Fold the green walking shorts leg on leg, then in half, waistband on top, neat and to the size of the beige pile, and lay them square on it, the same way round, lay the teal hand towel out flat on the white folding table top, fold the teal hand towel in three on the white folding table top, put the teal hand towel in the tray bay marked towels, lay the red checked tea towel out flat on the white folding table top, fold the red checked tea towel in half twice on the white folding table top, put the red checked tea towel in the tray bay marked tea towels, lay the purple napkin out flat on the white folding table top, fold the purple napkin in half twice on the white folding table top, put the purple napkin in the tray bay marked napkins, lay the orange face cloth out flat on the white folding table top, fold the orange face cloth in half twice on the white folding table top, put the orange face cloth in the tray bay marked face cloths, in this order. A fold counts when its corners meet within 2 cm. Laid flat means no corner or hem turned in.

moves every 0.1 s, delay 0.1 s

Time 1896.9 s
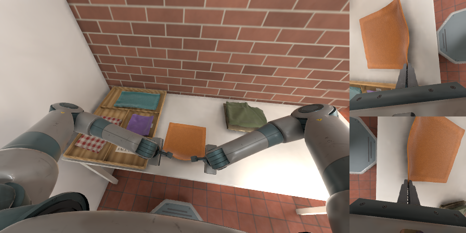C551 R542684319504594534513466593003e613584312 L481684328518593531487534407003e390597327 E508550

R499502493501500499500 L500501493502500500500
R499505488502500499500 L499502488
R498506483503500499500e502525489 L498504484504500499500
R499507480504500499500e504531484 L497506481504500499500
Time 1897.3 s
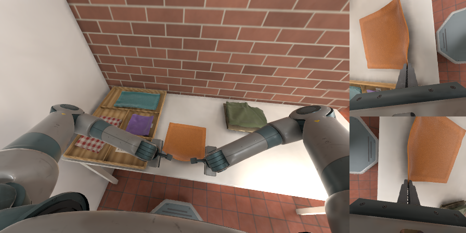C551 R542686316505593535513464593003e612587311 L481685325519593533487536407003e391599325 E508550

R499508480505500500500 L497507481505500499500
R499508481505500500500 L498507482505500499500
R499508483505500499500 L498507483505500500500
R499507484505500499500 L497507484505500500500
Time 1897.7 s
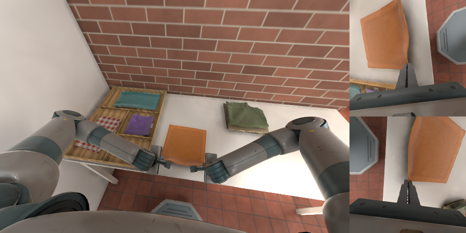C551 R541688311506592540513460591003e613596307 L480687320519591538487540409003e390605322 E508550

R498506484504500499500e497522490 L497506485504500499500
R498506485504500500500e500523487 L497505485504500499500
R498505485504500500500e501524484 L497504485504500499500
R499504487504500500500e501521485 L496504486504500500500
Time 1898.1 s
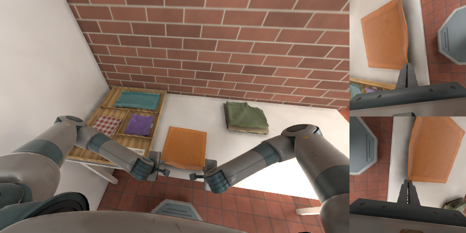C551 R541690306506590543512456589003e612603303 L479689315520589541488544411003e390609319 E508550

R499503489504500499500 L497503489504500500500
R499502492 L498503492
R499501495
hold
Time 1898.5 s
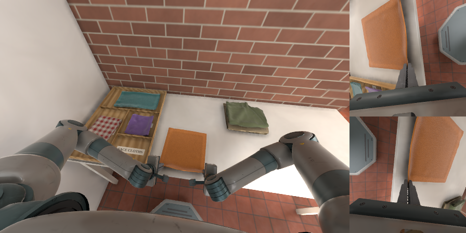C551 R540691304507588546512453588003e612607300 L478690313520588544488547412003e390612317 E508550

hold
hold
R500498495500500500513 L500498495500500500514
R500495491499500501527 L499496491499500500527
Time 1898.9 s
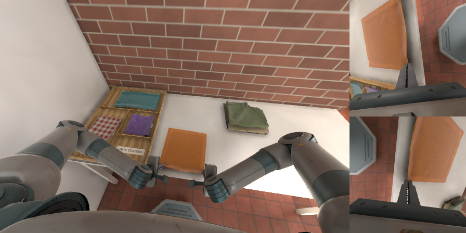C551 R540691303507588546512453587012e611608300 L478690312520588544488547413017e390612317 E508550

R499491487494500501500 L499492486494500501500e502493507
R498487486488500502500 L498488485488500503500
R498483490482500502500 L499482489483499505500
R499479495479500503500 L499479496480499506500
